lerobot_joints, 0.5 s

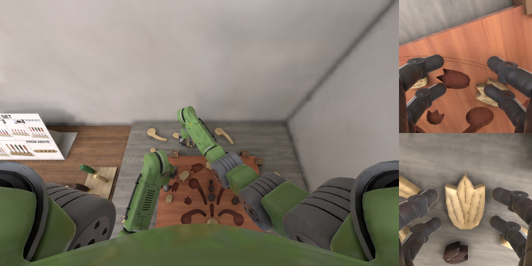R joints -31 23 12 53 146 107 76, 507 56 30, 0 0 -100, -19 98 0, 57, tips 19 -37 146, 18 37 147, -18 37 147, -18 -37 147. L joints -14 -42 29 116 134 129 -52, 268 151 84, 0 0 -100, 94 -34 0, 46, tips 18 31 147, 18 -31 146, -18 -30 146, -18 31 146. Torso joints 833. Base. Head 0 60. Camera 99 1 843, 49 0 -87, 0 -100 0
{"right_j1.pos": -30.7, "right_j2.pos": 23.2, "right_j3.pos": 11.6, "right_j4.pos": 53.5, "right_j5.pos": 145.7, "right_j6.pos": 107.2, "right_j7.pos": 75.9, "right_grip.pos": 45, "right_thumb_x.pos": 18.8, "right_thumb_y.pos": -36.5, "right_thumb_z.pos": 146.2, "right_index_x.pos": 18.4, "right_index_y.pos": 36.8, "right_index_z.pos": 146.7, "right_middle_x.pos": -18.4, "right_middle_y.pos": 36.8, "right_middle_z.pos": 146.8, "right_ring_x.pos": -18.4, "right_ring_y.pos": -37.3, "right_ring_z.pos": 146.9, "left_j1.pos": -14.2, "left_j2.pos": -41.7, "left_j3.pos": 28.9, "left_j4.pos": 115.8, "left_j5.pos": 133.7, "left_j6.pos": 128.9, "left_j7.pos": -51.8, "left_grip.pos": 37, "left_thumb_x.pos": 18.2, "left_thumb_y.pos": 30.9, "left_thumb_z.pos": 146.5, "left_index_x.pos": 18.4, "left_index_y.pos": -31.5, "left_index_z.pos": 146.2, "left_middle_x.pos": -18.4, "left_middle_y.pos": -30.4, "left_middle_z.pos": 146.4, "left_ring_x.pos": -18.4, "left_ring_y.pos": 30.7, "left_ring_z.pos": 146.3, "t1.pos": 833.1, "forward.pos": 0.0, "left.pos": 0.0, "turn_left.pos": 0.0, "pan.pos": 0.0, "tilt.pos": 60.3}

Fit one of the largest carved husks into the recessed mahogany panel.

{"right_j1.pos": -30.8, "right_j2.pos": 24.4, "right_j3.pos": 9.8, "right_j4.pos": 51.8, "right_j5.pos": 147.3, "right_j6.pos": 104.0, "right_j7.pos": 77.4, "right_grip.pos": 46, "right_thumb_x.pos": 18.8, "right_thumb_y.pos": -36.0, "right_thumb_z.pos": 146.2, "right_index_x.pos": 18.4, "right_index_y.pos": 36.7, "right_index_z.pos": 146.8, "right_middle_x.pos": -18.4, "right_middle_y.pos": 36.7, "right_middle_z.pos": 146.9, "right_ring_x.pos": -18.4, "right_ring_y.pos": -37.1, "right_ring_z.pos": 146.4, "left_j1.pos": -14.2, "left_j2.pos": -41.7, "left_j3.pos": 28.8, "left_j4.pos": 115.8, "left_j5.pos": 133.8, "left_j6.pos": 128.9, "left_j7.pos": -51.7, "left_grip.pos": 37, "left_thumb_x.pos": 18.2, "left_thumb_y.pos": 31.6, "left_thumb_z.pos": 146.5, "left_index_x.pos": 18.4, "left_index_y.pos": -31.8, "left_index_z.pos": 146.2, "left_middle_x.pos": -18.4, "left_middle_y.pos": -29.7, "left_middle_z.pos": 146.1, "left_ring_x.pos": -18.4, "left_ring_y.pos": 30.6, "left_ring_z.pos": 146.3, "t1.pos": 833.1, "forward.pos": 0.0, "left.pos": 0.0, "turn_left.pos": 0.0, "pan.pos": -0.1, "tilt.pos": 60.3}
